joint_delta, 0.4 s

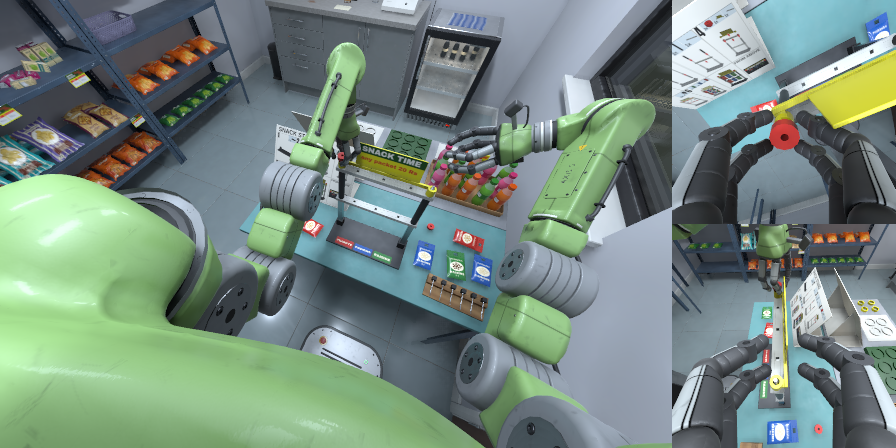R joints 8 29 60 28 117 -143 76, 621 -69 520, 2 82 -57, 100 -2 1, 30, tips 19 -23 146, 18 23 147, -18 23 147, -18 -23 147. L joints 3 25 76 13 61 -149 120, 607 228 417, 0 0 -100, -47 -88 0, 23, tips 19 20 147, 18 -19 147, -18 -19 147, -18 20 147. Torso joints 835. Base. Camera 98 27 916, 47 21 -86, 40 -92 0

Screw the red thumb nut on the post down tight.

R500500500500500500500501t500500500i500500499m500500500r500500499 L500501500500500500500490t500495500i500505500m500505500r500494500 B500500500
